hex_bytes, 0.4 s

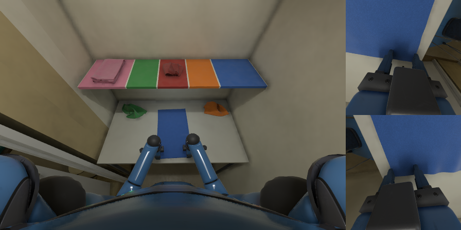R 111 834 268, -1 100 1, -4 -1 100, 54. L -105 834 257, 0 100 0, 4 0 -100, 54. Base. Head 0 54. Camera 1670, 0 81 58, 100 0 0

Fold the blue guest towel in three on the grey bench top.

80083F8067F680080088B8027C48068098017FE883800800800800800
